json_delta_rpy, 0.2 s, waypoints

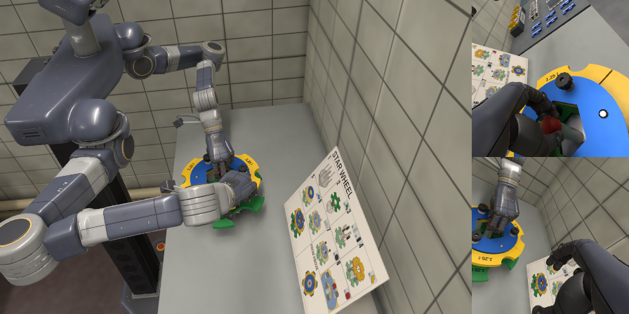R 372 -298 314, 10 19 -98, 46 86 21, 63, tips 15 8 124, 23 86 125, 7 85 125, -10 40 66, -21 39 60. L 314 -40 158, 1 -1 -100, -25 97 -1, 16, tips 18 -32 124, 24 -62 124, 6 -64 123, -10 -43 56, -22 -42 51. Base. Camera 396 -831 974, -2 72 -69, 100 -4 -7

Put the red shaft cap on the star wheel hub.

{"right": {"position": {"x": 0.9, "y": -0.4, "z": 0.0}, "thumb": {"thumb_x": 0.3, "thumb_y": -0.5, "thumb_z": -0.1}, "index": {"index_x": 0.0, "index_y": -0.1, "index_z": 0.0}, "middle": {"middle_x": -0.2, "middle_y": 0.4, "middle_z": -0.1}, "ring": {"ring_x": 0.0, "ring_y": 0.1, "ring_z": 0.1}, "little": {"little_x": -0.2, "little_y": 0.4, "little_z": -0.3}}, "left": {"position": {"x": 1.7, "y": 1.4, "z": -1.5}, "rotation": {"roll": 0.6, "pitch": 0.3, "yaw": 0.1}, "grip": 0.01, "thumb": {"thumb_x": 2.6, "thumb_y": -35.6, "thumb_z": -17.3}, "index": {"index_x": -3.1, "index_y": 15.3, "index_z": -5.7}, "middle": {"middle_x": -0.6, "middle_y": 16.4, "middle_z": -6.3}, "ring": {"ring_x": -0.2, "ring_y": -0.3, "ring_z": -0.1}, "little": {"little_x": 0.8, "little_y": 0.8, "little_z": 0.5}}, "base": {"forward": 0.0, "left": -0.1, "turn_left": 0.0}}
